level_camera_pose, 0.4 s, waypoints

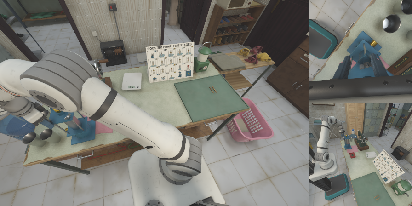R -510 526 258, 0 100 0, -86 0 50, 45. Base. Camera 801, 0 81 59, 100 0 0
R372631315500600500414500550045 B500500500

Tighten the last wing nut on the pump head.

R370631317500600500414500550045
